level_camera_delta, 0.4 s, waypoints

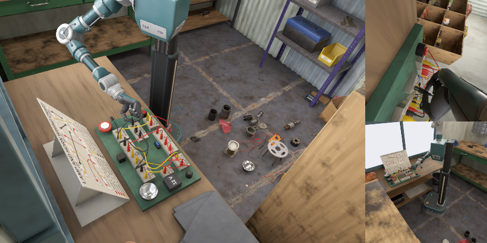R -96 934 806, 14 38 -91, 99 -7 12, 0, tips 18 35 106, 19 55 107, 7 45 63, -10 43 56, -22 42 51. Base. Camera 1791, 10 74 67, 99 -14 0

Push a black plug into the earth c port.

R499503501500500500501t501509495i502493496m500500500r500500500l501499501 B500500500
